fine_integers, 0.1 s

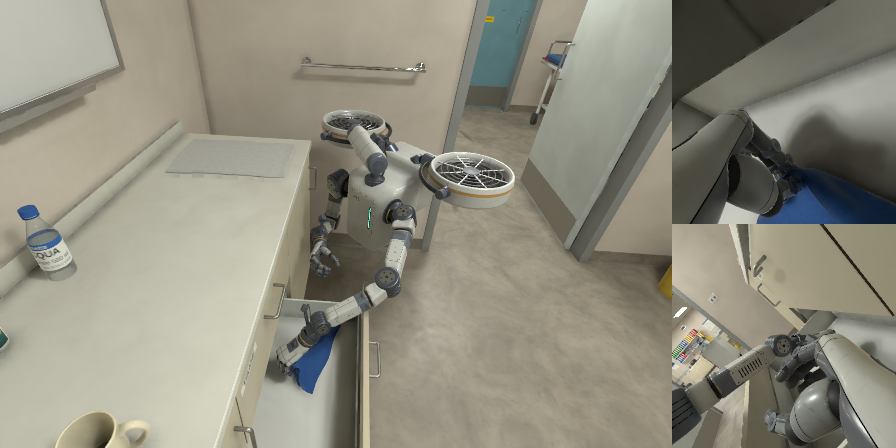R 328 87 659, -2 100 -8, 100 3 3, 31, tips 15 23 124, 21 70 125, 4 70 125, -13 71 121, -28 72 109. L 615 195 441, 5 0 -100, -95 32 -5, 0, tips 17 -32 124, 21 -46 124, 5 -44 123, -12 -47 122, -28 -49 109. Camera 987 816 1570, -55 -60 -59, -75 66 4
32802,8725,65923,-12324,-13065,-11782,3146,1490,2341,12431,2088,6979,12523,436,6994,12546,-1259,7066,12142,-2761,7214,10900,61478,19532,44097,-18117,25176,-448,0,1686,-3197,12351,2096,-4591,12415,512,-4381,12350,-1230,-4661,12168,-2796,-4864,10939

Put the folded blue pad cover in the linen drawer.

32817,8735,65896,-12324,-13099,-11777,3181,1467,2328,12431,2090,6973,12525,439,6988,12548,-1256,7072,12139,-2754,7220,10898,62234,20054,43938,-18278,24922,-670,0,2000,-6822,10545,1802,-2596,11341,541,-3624,11857,-1229,-4731,12166,-2780,-4940,10937
